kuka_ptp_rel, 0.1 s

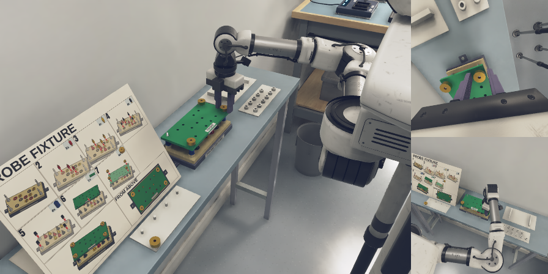R joints 84 96 -82 108 -82 96 -57, 652 -232 88, 0 0 -100, -99 14 0, 35. Torso joints 633. Base. Camera 209 619 710, 41 -68 -61, -86 -51 -1

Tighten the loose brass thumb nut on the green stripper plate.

PTP_REL {A1 -0.01, A2 -0.45, A3 0.28, A4 0.06, A5 -0.31, A6 0.35, A7 -11.07}
